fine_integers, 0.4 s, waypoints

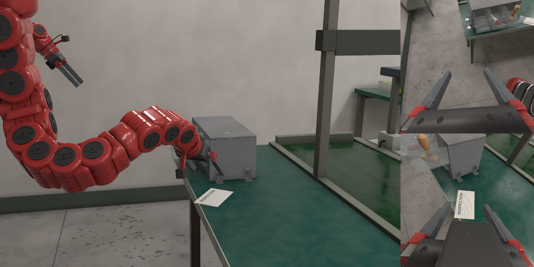R 519 -429 869, 74 10 -67, 14 -99 0, 80. L 684 280 1047, 40 -49 -77, -78 -63 -1, 80. Camera -453 -1054 1265, 81 54 -24, 56 -83 0
51900,-42851,86897,-28133,-2020,-12565,8000,68419,28036,104744,24499,-11743,8809,8000

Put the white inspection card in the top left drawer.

51905,-42873,82120,-28183,-1916,-12419,8000,68459,28003,99999,24569,-11752,8816,8000
